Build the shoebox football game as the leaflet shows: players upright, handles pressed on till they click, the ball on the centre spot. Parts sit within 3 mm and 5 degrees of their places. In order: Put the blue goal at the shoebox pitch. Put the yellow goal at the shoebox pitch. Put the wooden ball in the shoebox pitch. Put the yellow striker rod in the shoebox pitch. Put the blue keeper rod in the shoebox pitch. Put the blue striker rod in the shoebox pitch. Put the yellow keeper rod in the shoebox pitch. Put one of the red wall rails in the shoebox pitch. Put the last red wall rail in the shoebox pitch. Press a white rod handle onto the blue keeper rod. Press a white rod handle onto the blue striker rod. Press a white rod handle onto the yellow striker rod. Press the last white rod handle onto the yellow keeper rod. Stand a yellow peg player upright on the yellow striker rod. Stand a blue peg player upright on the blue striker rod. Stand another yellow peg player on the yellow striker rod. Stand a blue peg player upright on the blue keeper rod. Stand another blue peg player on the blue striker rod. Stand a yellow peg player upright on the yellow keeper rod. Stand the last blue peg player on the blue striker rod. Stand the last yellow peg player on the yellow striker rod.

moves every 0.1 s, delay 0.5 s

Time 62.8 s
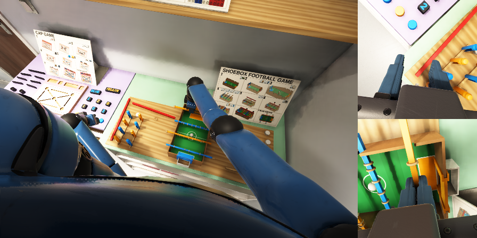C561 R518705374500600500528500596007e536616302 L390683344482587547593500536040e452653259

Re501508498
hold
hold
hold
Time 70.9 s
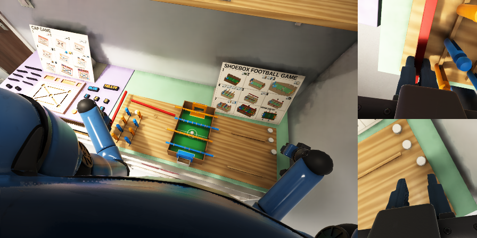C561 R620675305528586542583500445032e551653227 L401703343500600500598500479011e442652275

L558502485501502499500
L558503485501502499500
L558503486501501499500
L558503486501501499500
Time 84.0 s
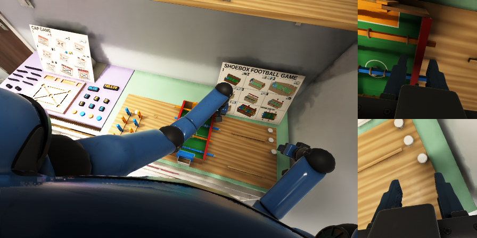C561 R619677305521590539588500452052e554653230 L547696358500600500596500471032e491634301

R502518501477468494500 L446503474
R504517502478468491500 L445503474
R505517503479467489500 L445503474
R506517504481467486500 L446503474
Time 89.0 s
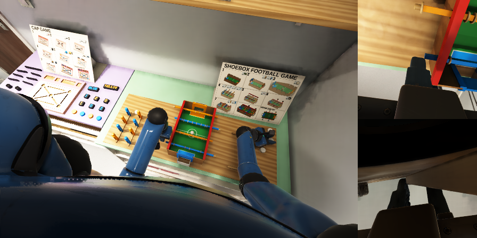C561 R632715334587549505494500600029e564647264 L479695326500600500596500471000e448653254

R448494476500507532500 L500516500
R444497476501507534500 L500512500
R443497476502508534500 L501507500
R443497476503508534500 L501503500
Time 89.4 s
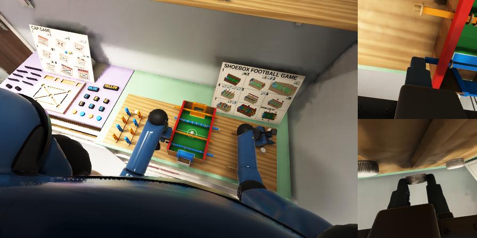C561 R626711331581559502498499600029e562649258 L479699326500600500596500471000e448653253

R442496477504508535500
R441495477505508535500
R442493477506507534500
R444492478507507533500
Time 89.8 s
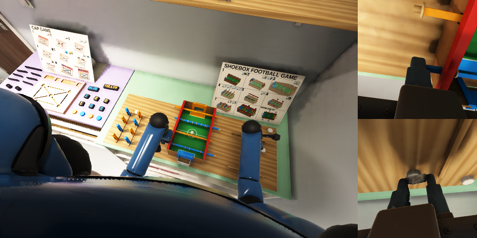C561 R604708321545589497508499600029e559652246 L479705326500600500596500471000e448653253

R447492480507507531500
R459493485505506524500 L500500500
R474495491504504516500
R487498496502502509500
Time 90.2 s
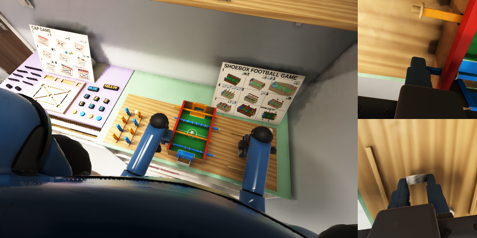C561 R578706310495600502519499598029e556653235 L479706326500600500596500471000e448653252

L500500500500501500500
hold
hold
R497502501
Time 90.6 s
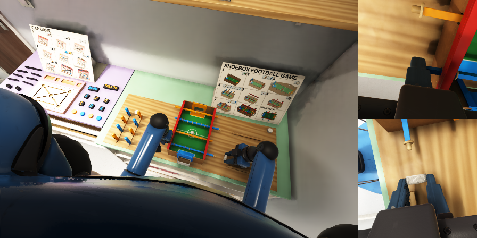C561 R558702303458590513528500596029e552653223 L479706326500600500596500471000e448653253

R493504502
R490506504
R488506505
R488504505
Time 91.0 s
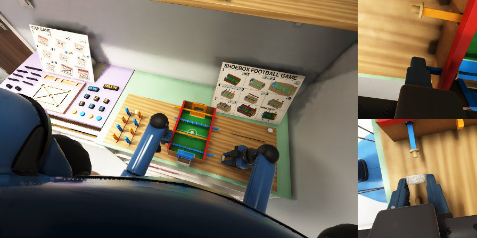C561 R556702302453587514529500596029e550653221 L479706326500600500595500470000e448653252

R490502503
R492501502
R494500502
R494500502
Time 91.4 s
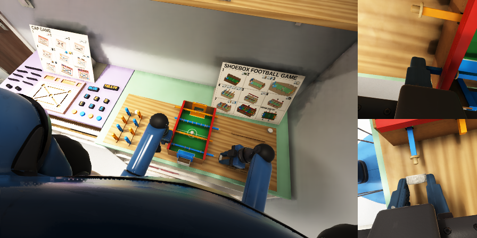C561 R553704304453587514529500596029e551653221 L479706326500600500595500470000e448653252

R494500502
R495499501
R496499501
R496500501
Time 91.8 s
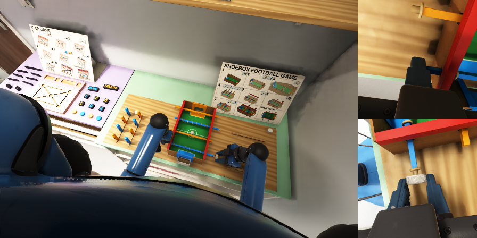C561 R548705305453587514529500596029e552653220 L479706326500600500595500470000e448653252

L501500500
hold
R498500501500500500500
hold
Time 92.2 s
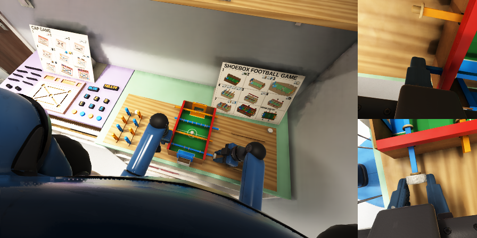C561 R546705306454588514529500596029e552653220 L479706326500600500595500470000e448653252

hold
R499500499 L499500500
R501500498 L497498501
R502500497 L495491501
R503500497 L495483501
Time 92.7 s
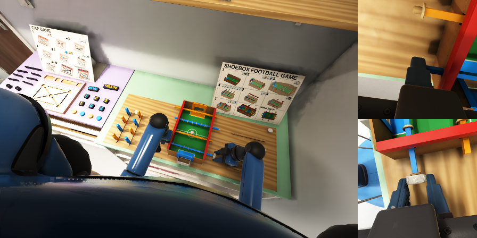C561 R546705306454588514529500596029e552653221 L479706326499600500596501470000e448653253

L496479501
L498480501
L499488500
hold
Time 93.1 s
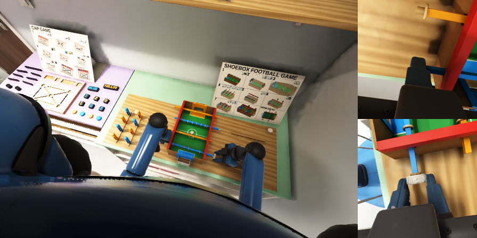C561 R546705305454587514529500596029e552653220 L478705326500600500595500470000e448653252

hold
R500500499500499500515
L500499500
hold
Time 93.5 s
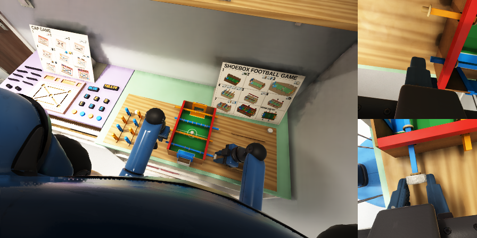C561 R547705305454587514529500596029e552653220 L476697327500600500595500470000e448653253

hold
R500499500
hold
R500498501 L501500502
R501493501500500499500 L504500510
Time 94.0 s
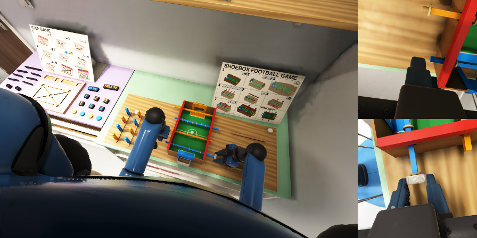C561 R547705305453587514529500596029e552653220 L476696327500600500595500470000e449653253

R503488501500500498500 L509499522
R513486506498498493500 L515498539
R526487512496495487500 L520498551
R540495520495493480500 L522499557
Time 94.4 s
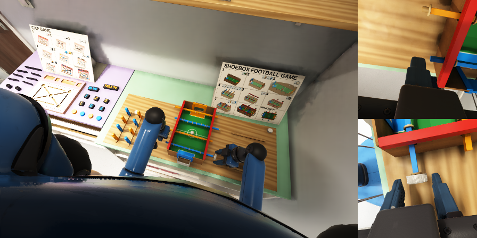C561 R547705305454587514529500596044e552653220 L476696327500600500595500470000e449653253

R550505524494491474500 L522498555
R554509526494490471500 L517498543
R555510526495490470500 L511498528
R556509526497491469500 L505498513
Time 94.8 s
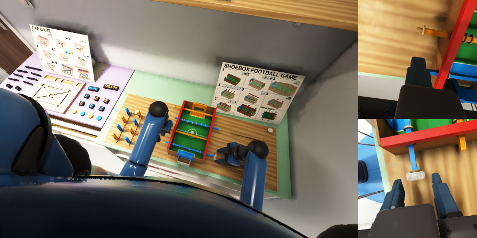C561 R550701306458590512527499596044e553653222 L480696337500600500595500470000e453653264

R556508526498490469500
R556508527499490469500
R555508528500490469500
R555507530502490470500
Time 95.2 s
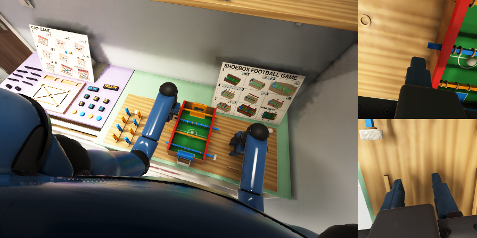C561 R569701315492600501515500599044e556653237 L489696359500600499595500470000e461649285

R554506530503490470500
R552505529504490470500 L500500500
R548504527505490472500
R536502521504492479500
